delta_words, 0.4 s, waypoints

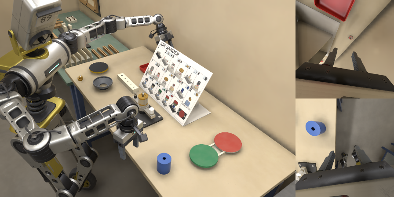R -65 772 672, 0 100 0, -61 0 -79, 64. L 139 779 1451, 38 85 -36, 69 0 73, 46. Base. Camera 934, 0 62 79, 100 0 0

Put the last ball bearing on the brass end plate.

R right 0 L right 67 down 104 near 26 tipnear 4 ccw 25 tipright 7 B500500500
